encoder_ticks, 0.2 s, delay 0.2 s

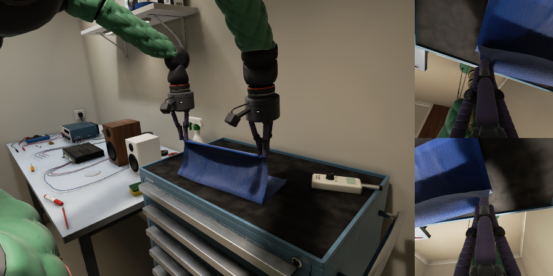R joints -7 45 6 77 -26 52 1, 649 -124 1098, 8 1 -100, 36 -93 2, 6. L joints -4 43 4 83 -24 55 70, 613 163 1098, -1 -1 -100, 78 -62 0, 7. Torso joints 375. Camera 136 -477 1331, 64 71 -29, 73 -68 -7
1969,2561,2116,2925,1754,2639,2058,6,2007,2533,2091,2991,1771,2671,2843,7,375

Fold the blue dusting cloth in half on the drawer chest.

1982,2663,2095,2814,1762,2661,2031,5,2024,2629,2075,2884,1775,2690,2817,5,375
